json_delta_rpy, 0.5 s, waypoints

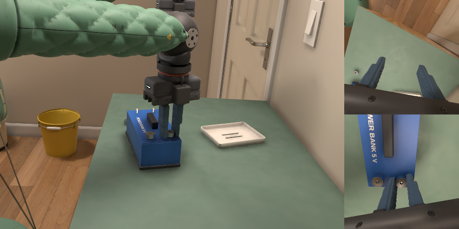R 679 -403 83, 0 0 -100, 90 43 0, 19. L 716 19 202, -1 0 -100, 98 20 -1, 60. Camera 599 -1126 416, 11 92 -38, 99 -9 7

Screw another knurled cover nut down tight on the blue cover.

{"right": {"position": {"x": 0.3, "y": 0.4, "z": 0.1}, "rotation": {"roll": 0.0, "pitch": 0.1, "yaw": -60.9}, "grip": 0.12}, "left": {"position": {"x": 0.7, "y": 0.6, "z": 0.2}, "rotation": {"roll": -0.2, "pitch": -0.1, "yaw": 0.6}}}
